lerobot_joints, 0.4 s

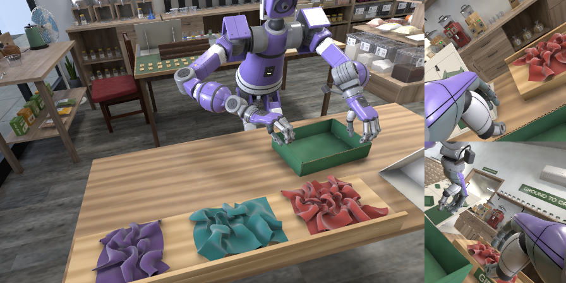R joints 84 59 -67 102 36 -9 35, 628 -148 137, 54 39 -74, 61 43 67, 34, tips 15 22 124, 21 71 125, 4 72 125, -12 72 122. L joints 91 19 -49 86 20 -91 54, 663 96 130, 10 2 -100, -97 -22 -10, 32, tips 15 -23 124, 21 -70 125, 4 -70 125, -13 -71 121. Torso joints 379. Base. Camera 1322 -479 658, -82 9 -57, 16 98 -7
{"right_j1.pos": 84.3, "right_j2.pos": 58.8, "right_j3.pos": -66.6, "right_j4.pos": 102.3, "right_j5.pos": 36.3, "right_j6.pos": -8.6, "right_j7.pos": 35.3, "right_grip.pos": 36, "right_thumb_x.pos": 14.8, "right_thumb_y.pos": 22.4, "right_thumb_z.pos": 124.3, "right_index_x.pos": 21.1, "right_index_y.pos": 71.5, "right_index_z.pos": 125.4, "right_middle_x.pos": 3.8, "right_middle_y.pos": 71.8, "right_middle_z.pos": 125.2, "right_ring_x.pos": -12.3, "right_ring_y.pos": 72.4, "right_ring_z.pos": 122.0, "left_j1.pos": 90.6, "left_j2.pos": 19.1, "left_j3.pos": -49.3, "left_j4.pos": 86.3, "left_j5.pos": 20.4, "left_j6.pos": -91.0, "left_j7.pos": 53.9, "left_grip.pos": 33, "left_thumb_x.pos": 15.0, "left_thumb_y.pos": -23.5, "left_thumb_z.pos": 124.2, "left_index_x.pos": 21.2, "left_index_y.pos": -70.3, "left_index_z.pos": 125.4, "left_middle_x.pos": 3.8, "left_middle_y.pos": -70.5, "left_middle_z.pos": 125.0, "left_ring_x.pos": -12.8, "left_ring_y.pos": -71.4, "left_ring_z.pos": 121.4, "t1.pos": 379.3, "forward.pos": 0.0, "left.pos": 0.0, "turn_left.pos": 0.0}

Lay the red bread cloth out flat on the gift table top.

{"right_j1.pos": 84.3, "right_j2.pos": 58.9, "right_j3.pos": -66.7, "right_j4.pos": 102.3, "right_j5.pos": 36.3, "right_j6.pos": -8.5, "right_j7.pos": 35.3, "right_grip.pos": 35, "right_thumb_x.pos": 14.8, "right_thumb_y.pos": 22.2, "right_thumb_z.pos": 124.3, "right_index_x.pos": 21.1, "right_index_y.pos": 71.8, "right_index_z.pos": 125.1, "right_middle_x.pos": 3.8, "right_middle_y.pos": 71.7, "right_middle_z.pos": 125.2, "right_ring_x.pos": -12.4, "right_ring_y.pos": 72.3, "right_ring_z.pos": 122.0, "left_j1.pos": 90.6, "left_j2.pos": 19.0, "left_j3.pos": -49.3, "left_j4.pos": 86.2, "left_j5.pos": 20.3, "left_j6.pos": -91.1, "left_j7.pos": 53.9, "left_grip.pos": 34, "left_thumb_x.pos": 15.1, "left_thumb_y.pos": -23.1, "left_thumb_z.pos": 124.3, "left_index_x.pos": 21.3, "left_index_y.pos": -70.2, "left_index_z.pos": 125.4, "left_middle_x.pos": 3.8, "left_middle_y.pos": -70.4, "left_middle_z.pos": 125.0, "left_ring_x.pos": -12.9, "left_ring_y.pos": -71.4, "left_ring_z.pos": 121.4, "t1.pos": 379.3, "forward.pos": 43.5, "left.pos": -58.4, "turn_left.pos": 0.2}
